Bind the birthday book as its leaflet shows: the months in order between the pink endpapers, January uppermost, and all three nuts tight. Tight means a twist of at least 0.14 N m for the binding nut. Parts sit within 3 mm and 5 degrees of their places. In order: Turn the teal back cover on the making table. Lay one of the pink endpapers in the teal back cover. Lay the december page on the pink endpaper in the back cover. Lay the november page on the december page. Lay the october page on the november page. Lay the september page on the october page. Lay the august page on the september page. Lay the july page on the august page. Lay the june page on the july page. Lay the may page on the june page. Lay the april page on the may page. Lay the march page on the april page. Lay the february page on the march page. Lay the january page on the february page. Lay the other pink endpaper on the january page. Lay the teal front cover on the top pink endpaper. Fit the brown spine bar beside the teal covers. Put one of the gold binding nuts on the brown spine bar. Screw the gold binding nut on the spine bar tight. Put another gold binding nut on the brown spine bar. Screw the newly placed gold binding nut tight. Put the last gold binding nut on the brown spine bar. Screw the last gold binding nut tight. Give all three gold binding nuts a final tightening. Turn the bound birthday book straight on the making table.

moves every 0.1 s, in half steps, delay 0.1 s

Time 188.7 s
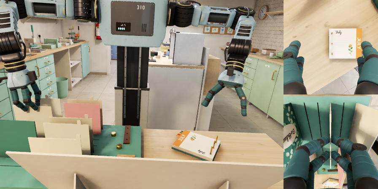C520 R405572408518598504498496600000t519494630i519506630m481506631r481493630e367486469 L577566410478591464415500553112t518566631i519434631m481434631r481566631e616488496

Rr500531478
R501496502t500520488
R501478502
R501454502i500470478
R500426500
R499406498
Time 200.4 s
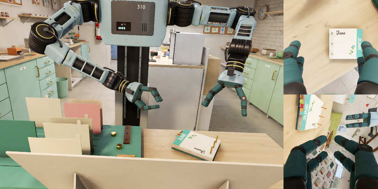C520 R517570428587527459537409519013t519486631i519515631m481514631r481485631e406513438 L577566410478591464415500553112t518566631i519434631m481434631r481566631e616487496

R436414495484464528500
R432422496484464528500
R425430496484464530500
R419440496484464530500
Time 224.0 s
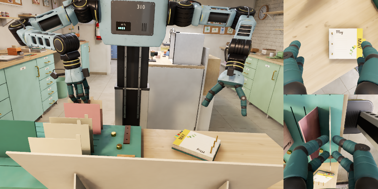C520 R443573429517598504498496600005t519490631i519511631m481510631r481490631e372513471 L577566410478591464415500553112t518566631i519434631m481434631r481566631e616487496

Rt500506500i500496501m500495500r500505500
Rt500502499i500499499m500498499r500502499
Rt500509495i500486492m500485492r500514492
Rt500517489i500473483m500473482r500526483
Rt500522486i500467476m500466475r500533476
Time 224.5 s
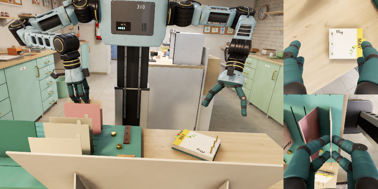C520 R443573429517598504498496600000t519494631i519507631m481507631r481494631e372513471 L577566410478591464415500553112t518566631i519434631m481434631r481566631e616487496

Ri500468478m500467476
R499500503
hold
R499488503
R499468503
R498440501
R499416498
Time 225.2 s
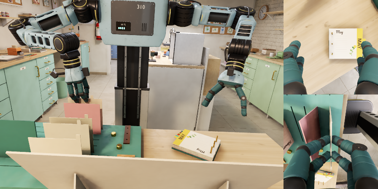C520 R443571429517598504498496600000t519495630i519506630m481506631r481495630e372512471 L577566410478591464415500553112t518566631i519434631m481434631r481566631e616487496

R499396498
R499378498
R499364498
R499354498
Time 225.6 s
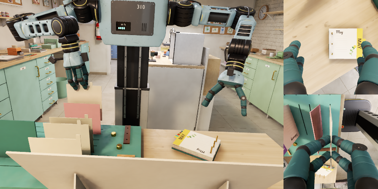C520 R443555429517598504498497600000t519495630i519506630m481506631r481495630e371508469 L577566410478591464415500553112t518566631i519434631m481434631r481566631e616487496

R503354497501502497500t499520488
R510362497505506494500e515468455
R522394495508512487500
R536438495512522479500
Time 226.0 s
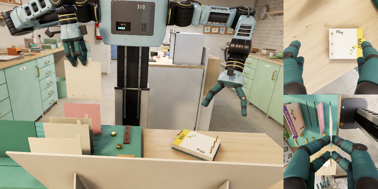C520 R444532428518598503500496600000t519495630i519506630m481506631r481495630e372503463 L577566410478591464415500553112t518566631i519434631m481434631r481566631e616487496

R546478494516530472500
R553500496518534469500
R556510497519536467500
R556512497517536467500
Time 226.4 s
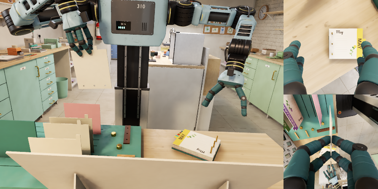C520 R451525427532595508513487598000t518495630i519506630m481506631r481495630e374502460 L577566410478591464415500553112t518566631i519434631m481434631r481566631e616487495

R556512497517538467500
R557512495517538467500
R558512497517538467500
R558512497517538467500
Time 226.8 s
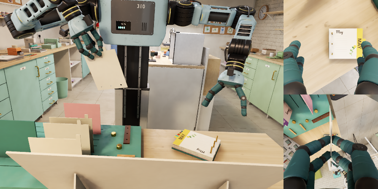C520 R461527426550586509530474592000t518495630i519506630m481506631r481495630e375506461 L577566410478591464415500553112t518566631i519434631m481434631r481566631e616487495

R558512497517538467500
R558512499517536467500
R558512499517536467500t500519489m500467476
R560512498517536467500
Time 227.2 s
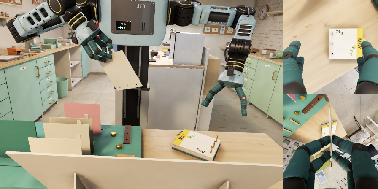C520 R471529426565575505542458580000t518495630i519506630m481506631r481495630e375510463 L577566410478591464415500553112t518566631i519434631m481434631r481566631e616487495

R558512499517538467500
R558514499517538467500
R557518501517538467500
R559524502516538466500
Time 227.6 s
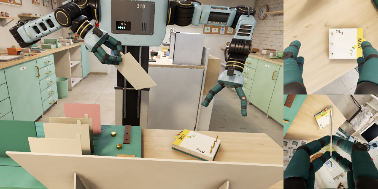C520 R482530425578563497549443566000t519495630i519506630m481506631r481495630e376515466 L577566410478591464415500553112t518566631i519434631m481434631r481566631e616487495

R562534504517538467500
R563544508517538467500
R566554511517536467500
R569564514515536468500
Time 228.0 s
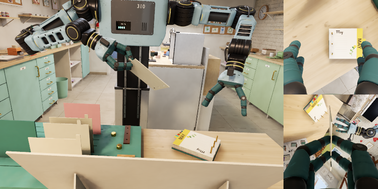C520 R492535424586549485549428548000t519495630i519506630m481506631r481495630e380523469 L577566410478591464415500553112t518566631i519434631m481434631r481566631e616487495

R573574519515538468500
R575586525515538468500
R578594528517538467500e601604617
R578600528517538467500e624594642
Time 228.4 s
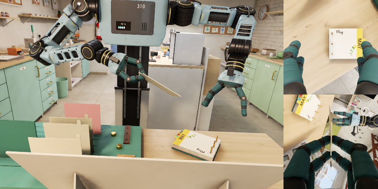C520 R505547426589535471543415531000t519495630i519506630m481506631r481495630e389537479 L577566410478591464415500553112t518566631i519434631m481434631r481566631e616487495

R578602528518538469500e641576651
R578602528518538469500e643548642
R578602528518538469500
R579602526518540469500
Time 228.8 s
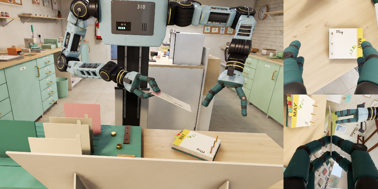C520 R518562430587522456531406514000t519495630i519506630m481506631r481495630e409551501 L577566410478591464415500553112t518566631i519434631m481434631r481566631e616487495

R584596516517536474500
R590586501516532476500
R591566484511524482500
R587544471509516489500i499468477m499467475
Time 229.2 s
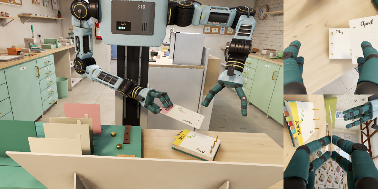C520 R530577432580514442518402501000t519495630i519506630m481506631r481495630e427553507 L577566410478591464415500553112t518566631i519434631m481434631r481566631e616487495

R570534470505510494500
R548534479
R527534492502502499500
R510528499
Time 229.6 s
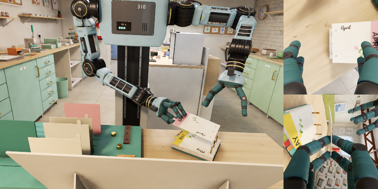C520 R545585427575511435510401495000t519495630i519506630m481506630r481495630e440553498 L577566410478591464415500553112t518566631i519434631m481434631r481566631e616487495

R503520501
hold
Rt501518490i499468477m499467475
hold
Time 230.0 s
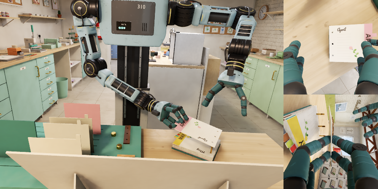C520 R546589426575511434510401495000t519495630i519506630m481506630r481495630e442553494 L577566410478591464415500553112t518566631i519434631m481434631r481566631e616487495

hold
R498502501
R500508500499502503500
R499510498
R498510501
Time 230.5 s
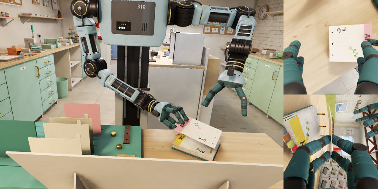C520 R546590426575511434510401494000t519495630i519506630m481506630r481495630e443553494 L577566410478591464415500553112t518566631i519434631m481434631r481566631e616487495

R496508501
hold
hold
hold
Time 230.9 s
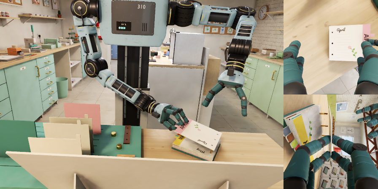C520 R546592426574512434511401495000t519495630i519506630m481506630r481495630e443553493 L577566410478591464415500553112t518566631i519434631m481434631r481566631e616487495

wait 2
Re498500488
hold
R499500503e494500481
R501500502
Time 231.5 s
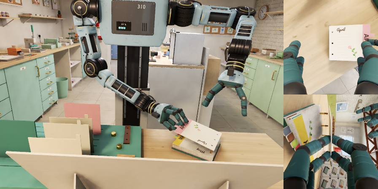C520 R546592426574512434511401495000t519495630i519506630m481506630r481495630e443552492 L577566410478591464415500553112t518566631i519434631m481434631r481566631e616487495

R501502502
R499504503
R499504504
R497506503
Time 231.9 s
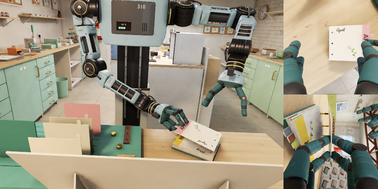C520 R547592426574512434511401495000t519495630i519506630m481506630r481495630e442552490 L577566410478591464415500553112t518566631i519434631m481434631r481566631e616487495

R499508503
R496510501
R498510501
R499512503
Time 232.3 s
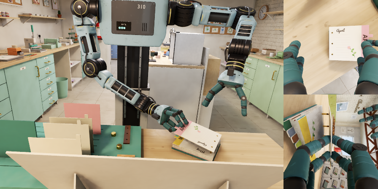C520 R547594426574512434511401495000t519495630i519506630m481506630r481495630e443552489 L577566410478591464415500553112t518566631i519434631m481434631r481566631e616487495

hold
hold
hold
hold
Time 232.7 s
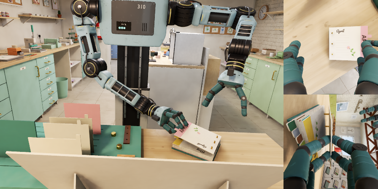C520 R547596426574512434511401495000t519495630i519506630m481506630r481495630e443552488 L577566410478591464415500553112t518566631i519434631m481434631r481566631e616487495

Rt500512495i500478487m500476485r500523486
Rt500503499i500494498m500494498r500506498
Rt500499500i500502500m500502500r500498500
Rt500497500i500503500m500503500r500497500
Rt500494499i500505499m500506499r500494499
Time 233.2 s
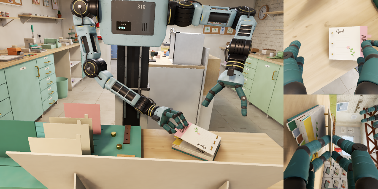C520 R547596426574512434511401495000t519494630i519508631m481508631r481493631e443552488 L577566410478591464415500553112t518566631i519434631m481434631r481566631e616487495

Rt500493500i500506500m500506500r500493500
Ri500504500m500505500
hold
R497500503r500499500
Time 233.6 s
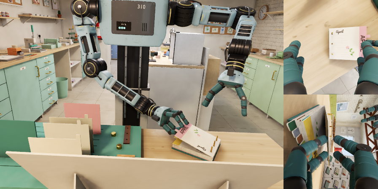C520 R547596426574512434511401495011t519487630i519514631m481514631r481486631e443552488 L577566410478591464415500553112t518566631i519434631m481434631r481566631e616487495

R493500504
R488500508
R481498512
R474496517
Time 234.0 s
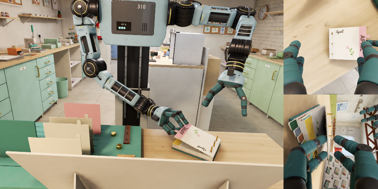C520 R546596427574512434511401495012t519486630i519514631m481515631r481486631e443552489 L577566410478591464415500553112t518566631i519434631m481434631r481566631e616487495

R467496521
R460492525498498501500
R449484524497496503500
R446480521495492506500
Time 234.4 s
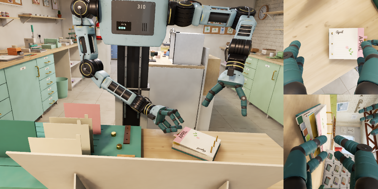C520 R541595429574512434511401495012t519486630i519514631m481515631r481486631e437553492 L577566410478591464415500553112t518566631i519434631m481434631r481566631e616487495

R460482514
R479488507
R493494504
hold
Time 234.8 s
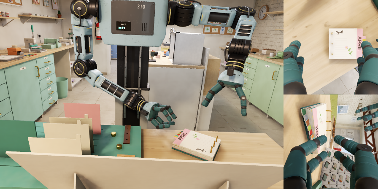C520 R534593432576513437514401497012t519486630i519514631m481515631r481486631e429554496 L577566410478591464415500553112t518566631i519434631m481434631r481566631e616487495

hold
R477474494494490508500
R458446486489480518500
R441424479485470526500
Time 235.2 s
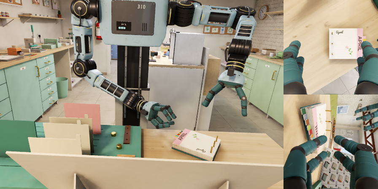C520 R534592432577513437515401498012t519486630i519514631m481515631r481486631e427554496 L577566410478591464415500553112t518566631i519434631m481434631r481566631e616487495

R438414475483466526500e447492531
R436412476484464528500e450492515
R437412478482466529500
R436412476482466529500
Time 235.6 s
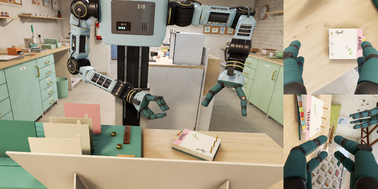C520 R524579428584521450529405510012t519486630i519514631m481515631r481486631e418553501 L577566410478591464415500553112t518566631i519434631m481434631r481566631e616487495

R435410474482466529500
R435408472484466528500e432478423
R437408472484464530500
R439414471484464530500
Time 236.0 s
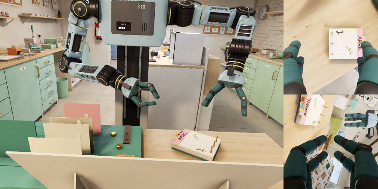C520 R514565424588531465541413526012t519486630i519514631m481515631r481486631e408551495 L577566410478591464415500553112t518566631i519434631m481434631r481566631e616487495

R439422471484464530500
R437434467484464528500
R437446465484464528500
R434456462484464528500
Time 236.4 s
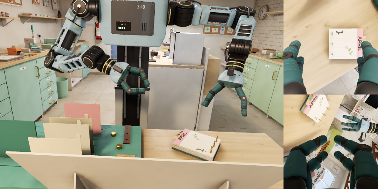C520 R504553420587544479549424543012t519486630i519514631m481515631r481486631e399544480 L577566410478591464415500553112t518566631i519434631m481434631r481566631e616487495

R431464461484464528500
R432476456484466530500
R433484454484466530500
R436494449484466530500
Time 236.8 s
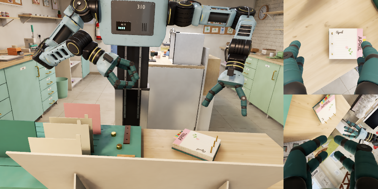C520 R493547413582557491550437559012t519486630i519514631m481515631r481486631e394536468 L577566410478591464415500553112t518566631i519434631m481434631r481566631e616487496

R434498449484466530500
R434500449484466530500
R433502452484466530500
R434502449484464530500
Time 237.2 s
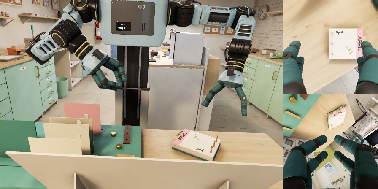C520 R482547405572569501546451574012t519486630i519514631m481515631r481486631e393530459 L577566410478591464415500553112t518566631i519434631m481434631r481566631e616487496

R436502449482466531500
R436502449482466531500
R436500451482466531500
R435498451484466530500
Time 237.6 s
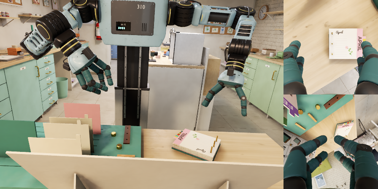C520 R471547396559581507537466587012t519486630i519514631m481515631r481486631e394523451 L577566410478591464415500553112t518566631i519434631m481434631r481566631e616487496

R435498453482466531500
R435504453482466531500
R436512457482466531500
R438526461484468530500
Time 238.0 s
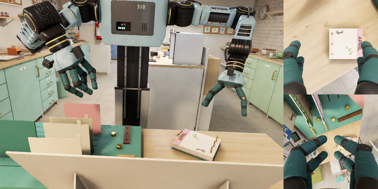C520 R460548388543590509523480595012t519486630i519514631m481515631r481486631e396516445 L577566410478591464415500553112t518566631i519434631m481434631r481566631e616487496

R440540468486470528500
R446550475487474525500
R452556481488476521500
R460550485488482516500
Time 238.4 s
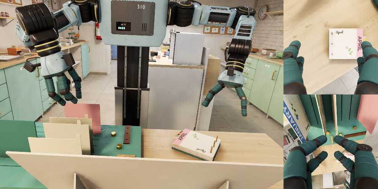C520 R451552382529596508509489599012t519486630i519514631m481515631r481486631e397513443 L577566410478591464415500553112t518566631i519434631m481434631r481566631e616487496

R467542489490486514500
R479526494
R489514499497496505500
R496504501499498503500
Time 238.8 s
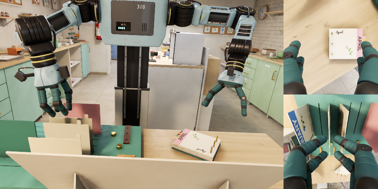C520 R444561379518598504499496600012t519486630i519514631m481515631r481486631e397513443 L577566410478591464415500553112t518566631i519434631m481434631r481566631e616487496

hold
hold
R497504503
R495510506
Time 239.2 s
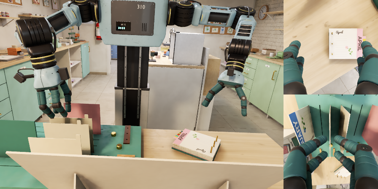C520 R444562378517598504498496600012t519486630i519514631m481515631r481486631e397513443 L577566410478591464415500553112t518566631i519434631m481434631r481566631e616487496

R492518507
R489524505
R489530505
R490534503
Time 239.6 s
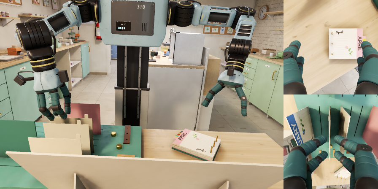C520 R443564379517598504498496600012t519486630i519514631m481515631r481486631e397514444 L577566410478591464415500553112t518566631i519434631m481434631r481566631e616487496

R495532504
R497530503
R499524503
R499520503
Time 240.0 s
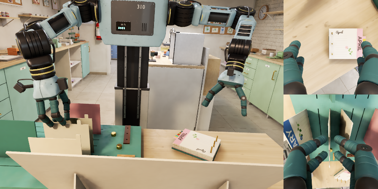C520 R442569379517598504498496600012t519486630i519514631m481515631r481486631e397516444 L577566410478591464415500553112t518566631i519434631m481434631r481566631e616487496

hold
hold
hold
hold
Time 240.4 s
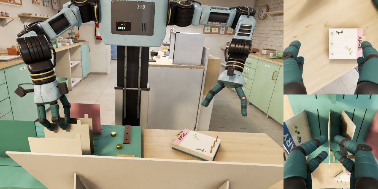C520 R442572379517598504498496600012t519486630i519514631m481515631r481486631e397517445 L577566410478591464415500553112t518566631i519434631m481434631r481566631e616487496

Rt499503500i500496500m500495500r500504500
hold
Rt500503500r500504500
Rt500503500i500496500m500495500r500504500
Rt500503500i500496500m500495500r500504500
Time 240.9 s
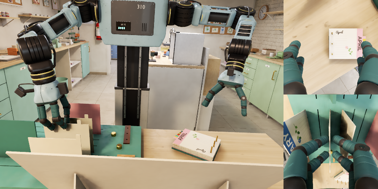C520 R442572379517598504498496600005t519489630i519510631m481510631r481489631e397517445 L577566410478591464415500553112t518566631i519434631m481434631r481566631e616487496

Rt500504500i500496500m500495500r500504500
Ri500496500m500496500r500502500
Rt500500501i500501500m500499500r500501500
Rt500507497i500487494m500486493r500514494
Rt500516491i500475485m500474484r500526484
Rt500521486i500468477m500467475r500534476
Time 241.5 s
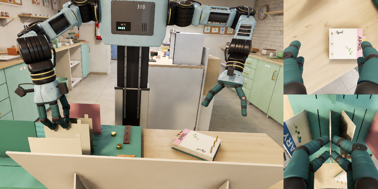C520 R442572379517598504498496600000t518493631i519506630m481506631r481493631e397517445 L577566410478591464415500553112t518566631i519434631m481434631r481566631e616487496

Rt500520487
Rt500519488i500470478m500468476r500532477
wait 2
R499478503
R499454503
R498422501
R498402501
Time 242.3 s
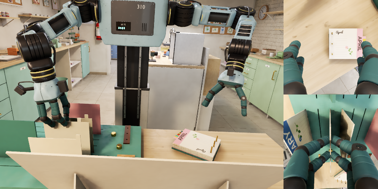C520 R442570379517598504498496600000t518494629i519505630m481505630r481493631e397516445 L577566410478591464415500553112t518566631i519434631m481434631r481566631e616487496

R497380499
R497366497
R497356497
R500354500e504432474
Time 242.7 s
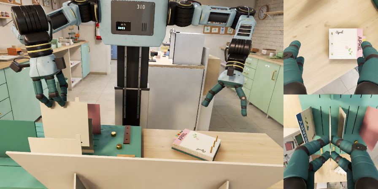C520 R442552378517598504498497600000t518494629i519505630m481505630r481493631e395510442 L577566410478591464415500553112t518566631i519434631m481434631r481566631e616487496

R506358506503504495500e499418475
R514370512505510490500e493414483
R529410525511520482500
R544454534516528476500
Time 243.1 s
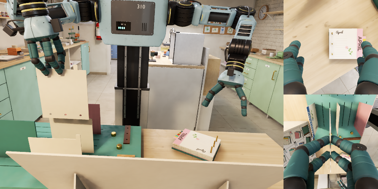C520 R443529379519598504500496600000t518494629i519505630m481505630r481493631e395498439 L577566410478591464415500553112t518566631i519434631m481434631r481566631e616487496

R554490544518532471500
R559504547520534469500
R557508547519536467500
R557510547519538467500
